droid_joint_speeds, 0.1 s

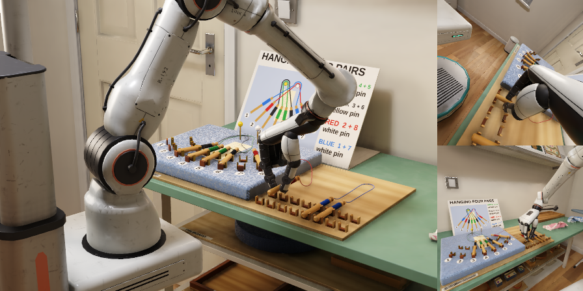R joints 12 22 107 10 84 -154, 510 15 62, -3 -3 -100, -19 98 -2, 0, tips 22 51 176, 23 80 178, 9 64 89, -15 61 80, -31 59 72. Torso joints 453. Camera -602 -1124 713, 60 73 -33, 78 -63 0

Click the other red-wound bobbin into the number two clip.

[-0.03, -0.11, -0.18, -0.19, 0.34, 0.10, 1.00, 0.000, 0.000, 0.000, 0.000, 0.000, 0.000, 0.000, 0.000, 0.000, 0.000, 0.000, 0.000, 0.000, 0.000, 0.000, 0.000]
